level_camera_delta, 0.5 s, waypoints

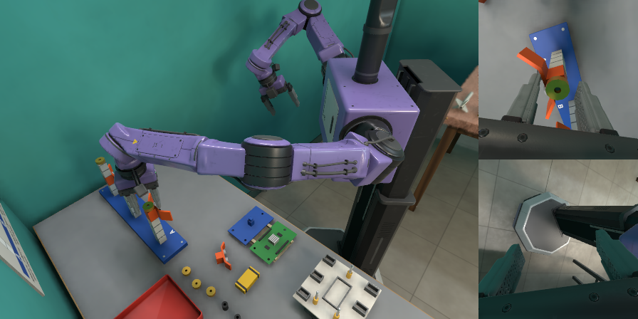R 148 567 983, 49 87 -4, 84 -48 -25, 94. L -283 573 508, 1 100 -1, -95 0 -31, 46. Base. Camera 758, -4 64 77, 100 6 0

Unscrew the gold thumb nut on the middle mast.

R500500500 L501479500500505500500 B500500500
